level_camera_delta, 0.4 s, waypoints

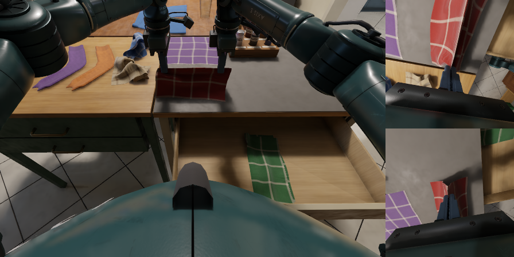R 93 337 516, 0 100 0, -2 0 -100, 2. L -94 337 518, 1 100 0, -2 0 -100, 2. Base. Head 0 52. Camera 1177, 0 79 62, 100 0 0

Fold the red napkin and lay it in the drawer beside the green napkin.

R502468482500500500501 L498468482501500502501 B500500500 E500500
